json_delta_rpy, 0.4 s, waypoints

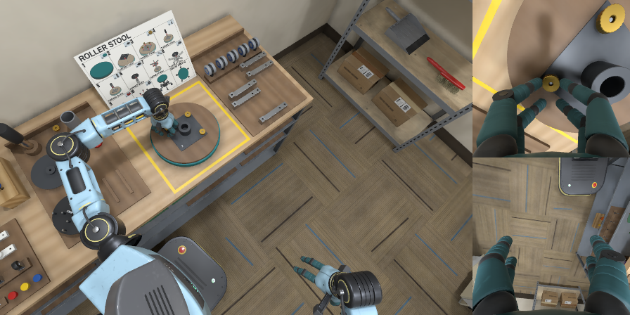R 377 -303 1048, 0 0 -100, 0 100 0, 112, tips 19 -66 131, 19 66 131, -19 66 131, -19 -66 131. L 457 450 848, 0 0 -100, 52 -86 0, 23, tips 18 19 131, 19 -20 131, -19 -15 131, -19 15 131. Base. Camera 220 -29 1861, 32 17 -93, 66 -75 9

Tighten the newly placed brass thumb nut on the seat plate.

{"right": {"position": {"x": -0.3, "y": 0.5, "z": 0.4}, "rotation": {"roll": 0.0, "pitch": -0.1, "yaw": 0.0}}, "left": {"position": {"x": -0.1, "y": 18.6, "z": 0.1}, "rotation": {"roll": -0.1, "pitch": 0.0, "yaw": -61.5}, "grip": 0.04, "thumb": {"thumb_x": 0.0, "thumb_y": -12.5, "thumb_z": -3.7}, "index": {"index_x": 0.0, "index_y": 15.4, "index_z": -6.2}, "middle": {"middle_x": 0.0, "middle_y": 13.5, "middle_z": -6.2}, "ring": {"ring_x": 0.0, "ring_y": -13.3, "ring_z": -5.6}}, "base": {"forward": -0.1, "left": 0.1, "turn_left": 0.0}}
